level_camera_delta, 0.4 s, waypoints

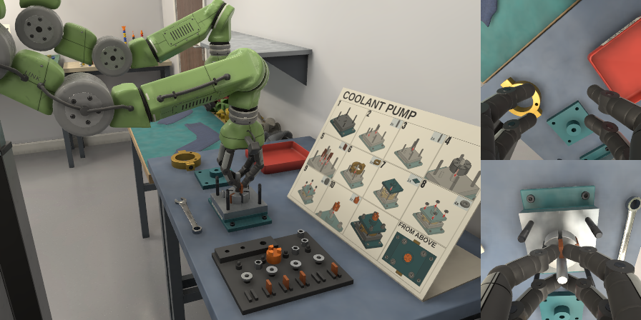R -8 392 848, -7 99 15, -95 -2 -32, 1, tips 18 -8 146, 18 9 146, -18 6 146, -18 -6 146. L -59 311 1189, 0 100 0, 95 0 -32, 55, tips 19 35 146, 18 -36 146, -18 -35 147, -18 35 146. Base. Camera 481, 0 38 93, 100 1 0

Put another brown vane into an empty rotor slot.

R501506498501501499499t500507497i500491496m500491496r500509496 L500500500500500500499t500500500i500499500m500500500r500500500 B500500500
